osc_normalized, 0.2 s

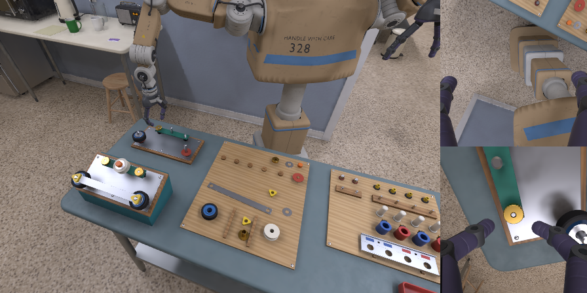R 47 -636 971, 0 0 -100, 72 -69 0, 42, tips 0 -30 146, 0 29 146. L 282 200 1341, 0 0 -100, 0 -100 0, 126, tips 0 75 146, 0 -74 147. Base. Camera 915 -449 1653, -70 8 -71, 11 99 0

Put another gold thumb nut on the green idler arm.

[0.000, 0.000, 0.000, 0.000, 0.000, 0.000, 0.33, 0.000, 0.000, 0.000, 0.000, 0.000, 0.000, 0.000, 0.000, 0.000, 0.000, 0.000, 0.000, -1.00, 0.000, 0.000, 0.000, 0.000, 0.000, 0.000, 0.000, 0.000, 0.000]
